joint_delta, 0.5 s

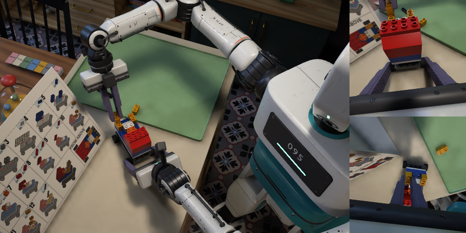R joints -45 96 45 91 -64 87 95, 394 -447 117, 1 38 -93, -100 2 0, 15. L joints 75 -12 -102 72 85 -28 -8, 372 -330 20, -1 -76 -64, -100 1 0, 89. Torso joints 351. Base. Camera 658 230 1110, -34 -48 -81, -85 52 5

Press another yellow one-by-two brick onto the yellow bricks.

R501499500501499500501485 L500500500500500501499490 B500500500
